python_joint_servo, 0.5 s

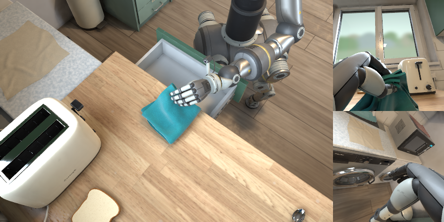R joints 108 23 -92 110 -119 87 -91, 550 23 1115, 1 0 -100, 100 0 1, 81, tips 13 -10 103, 18 89 104, 3 89 105, -11 90 102, -24 88 86. L joints -14 23 40 102 -1 8 65, 447 574 994, 95 11 -31, -20 -57 -80, 6, tips 11 -26 105, 17 -45 106, 3 -45 107, -11 -40 102, -23 -40 92. Torso joints 264. Camera 481 965 1696, -1 -43 -90, -99 9 -4
right.servo_j([1.878, 0.396, -1.600, 1.922, -2.069, 1.525, -1.596])
right.gripper.move(0.081)
right.move_thumb(0.013, -0.010, 0.103)
right.move_index(0.018, 0.089, 0.104)
right.move_middle(0.003, 0.089, 0.105)
right.move_ring(-0.011, 0.090, 0.102)
right.move_little(-0.024, 0.088, 0.086)
left.servo_j([-0.242, 0.393, 0.701, 1.776, -0.016, 0.142, 1.135])
left.gripper.move(0.006)
left.move_thumb(0.011, -0.026, 0.105)
left.move_index(0.017, -0.045, 0.106)
left.move_middle(0.003, -0.045, 0.107)
left.move_ring(-0.011, -0.040, 0.102)
left.move_little(-0.023, -0.040, 0.092)
torso.move(0.264)

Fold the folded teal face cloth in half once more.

left.servo_j([-0.251, 0.385, 0.683, 1.739, -0.128, 0.305, 0.996])
left.gripper.move(0.000)
left.move_thumb(0.014, -0.045, 0.099)
left.move_index(0.016, -0.035, 0.102)
left.move_middle(0.004, -0.038, 0.103)
left.move_ring(-0.010, -0.039, 0.102)
